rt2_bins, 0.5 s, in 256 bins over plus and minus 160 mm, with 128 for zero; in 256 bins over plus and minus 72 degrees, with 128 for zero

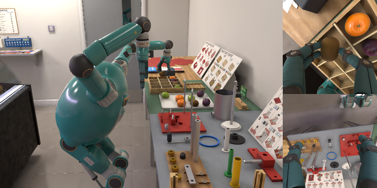R 288 -350 307, 0 0 -100, 0 100 0, 126, tips 0 -75 146, 12 74 147, -12 74 147. L 400 615 90, -17 13 -98, 76 -62 -21, 38, tips 0 28 145, 12 -26 147, -12 -28 147. Base. Camera 346 -1449 629, -6 94 -33, 100 5 -2

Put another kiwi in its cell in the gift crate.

0 128 128 128 128 128 128 0 128 128 128 128 128 128 128 128 128 129 129 98 128 128 128 208 128 128 128 128 128 128 128 128 128 128 128 128
